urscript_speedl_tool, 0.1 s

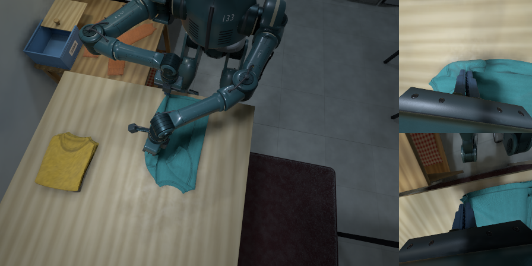R -113 828 486, -17 98 4, 97 17 -19, 3. L -156 796 220, -32 94 -7, 33 18 93, 4. Base. Camera 884, 4 94 33, 100 -4 0

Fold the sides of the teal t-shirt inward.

speedl(in_tool([-0.003, 0.028, -0.008, 0.11, 0.00, 0.00]), a=5) # right
rq_move(254) # right
speedl(in_tool([-0.016, -0.022, -0.037, 0.06, -0.06, 0.17]), a=5) # left
rq_move(241) # left
set_base([0.000, 0.000, 0.00])
